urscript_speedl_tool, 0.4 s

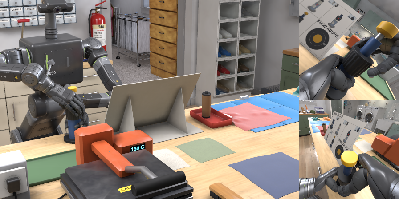R -326 554 1607, 17 87 47, 93 1 -37, 77, tips 15 1 124, 21 93 126, 4 93 126, -13 93 121, -27 91 109. L -332 634 1594, -31 29 -91, -95 1 33, 32, tips 15 -25 123, 21 -70 124, 4 -73 124, -13 -79 121, -27 -88 110. Base. Camera 1539, 0 31 95, 100 0 0

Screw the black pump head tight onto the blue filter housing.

speedl(in_tool([0.002, 0.001, 0.001, 0.91, 0.00, -1.60]), a=5) # right
rq_move(50) # right
set_thumb([0.000, 0.000, 0.000]) # right
set_index([0.000, 0.000, 0.000]) # right
set_middle([0.000, 0.000, 0.000]) # right
set_ring([0.000, 0.000, 0.000]) # right
set_little([0.000, 0.000, 0.000]) # right
speedl(in_tool([0.000, 0.000, 0.000, 0.00, 0.00, 0.00]), a=5) # left
rq_move(211) # left
set_thumb([-0.002, -0.001, 0.002]) # left
set_index([0.000, 0.000, 0.000]) # left
set_middle([0.000, 0.000, 0.000]) # left
set_ring([0.002, 0.001, 0.000]) # left
set_little([0.000, 0.000, 0.000]) # left
set_base([0.000, 0.000, 0.000])
